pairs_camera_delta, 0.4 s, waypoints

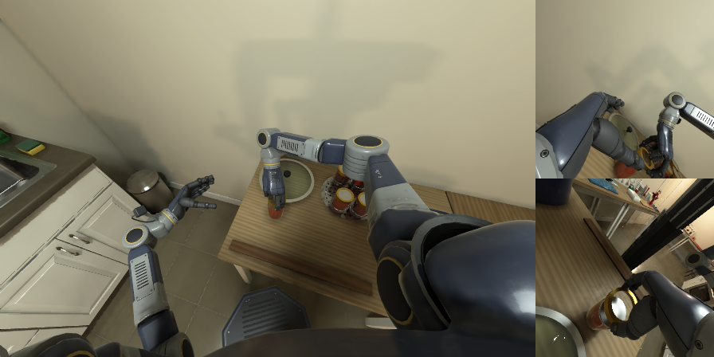R 37 75 705, -1 62 79, 16 78 -61, 63, tips 15 8 124, 24 87 125, 6 87 125, -10 42 56, -22 41 51. L -191 44 608, 96 -17 22, 27 76 -59, 96, tips 15 12 123, 21 -106 124, 4 -106 125, -12 -107 122, -27 -102 104. Base. Camera 743, 0 -61 -79

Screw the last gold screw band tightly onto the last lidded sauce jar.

R: position x=+0 y=+4 z=+5 rotation rx=+0.2 ry=+0.0 rz=-0.1 grip=-15 thumb thumb_x=+3 thumb_y=+36 thumb_z=-7 index index_x=-2 index_y=-19 index_z=-2 middle middle_x=+0 middle_y=-18 middle_z=-3 ring ring_x=+0 ring_y=+0 ring_z=+0 little little_x=+1 little_y=-1 little_z=+1 | L: position x=+0 y=+0 z=+0 thumb thumb_x=+0 thumb_y=+0 thumb_z=+0 index index_x=+0 index_y=-1 index_z=+0 middle middle_x=+0 middle_y=+0 middle_z=+0 little little_x=+0 little_y=-4 little_z=-3 | base forward=+0 left=+0 turn_left=+0.0
